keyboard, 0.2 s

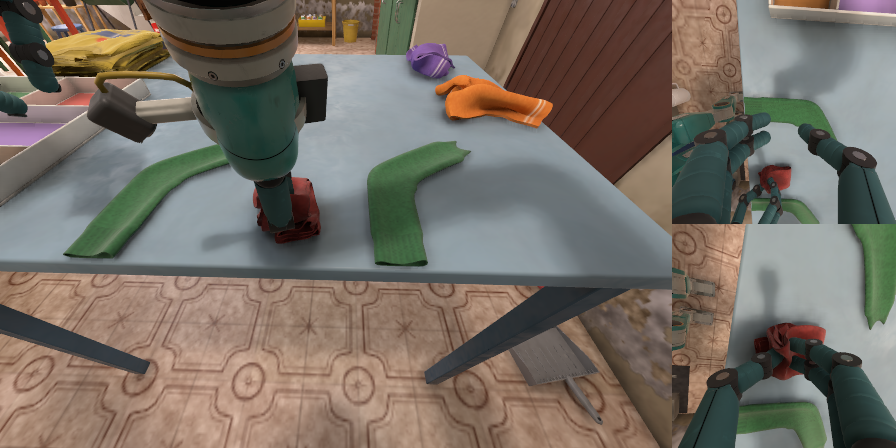R -61 173 185, -8 96 28, -28 -29 92, 3, tips 0 -9 144, 12 12 146, -12 11 146. L -273 75 223, 0 100 1, 3 -1 100, 30, tips 0 24 146, 12 -23 147, -12 -22 147. Base. Head 0 49. Camera 213, 0 75 66, 100 0 0

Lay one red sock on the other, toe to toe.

R> d2 s1 x3
